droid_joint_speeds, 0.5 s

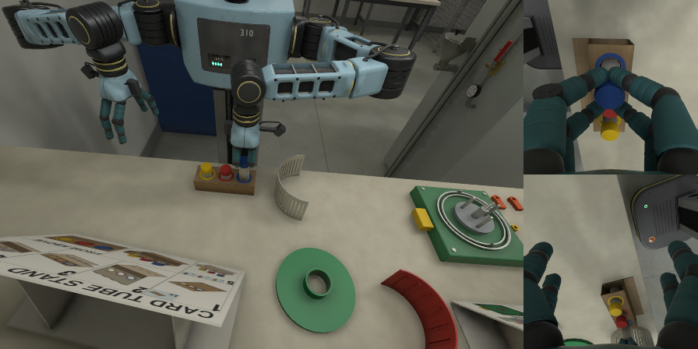R joints 87 70 -69 133 -78 103 83, 344 -233 169, 0 0 -100, -95 32 0, 110, tips 18 -63 131, 19 63 131, -19 63 131, -19 -63 131. L joints 99 31 -95 112 -84 87 81, 396 57 110, 0 0 -100, 100 -1 0, 0, tips 19 5 130, 19 -10 130, -19 -12 130, -19 9 130. Torso joints 672. Base. Camera 842 79 574, -66 4 -75, -3 100 8

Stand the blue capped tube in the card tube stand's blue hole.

[0.00, 0.00, 0.00, 0.00, 0.00, 0.00, 0.00, 0.02, 0.000, 0.000, 0.000, 0.000, 0.000, 0.000, 0.000, 0.000, 0.000, 0.000, 0.000, 0.000, -0.10, -0.01, -0.09, 0.00, -0.14, -0.10, 0.01, 1.00, 0.000, 0.000, 0.000, 0.000, 0.000, 0.000, 0.000, 0.000, 0.000, 0.000, 0.000, 0.000, 0.000, 0.000, 0.000, 0.000]
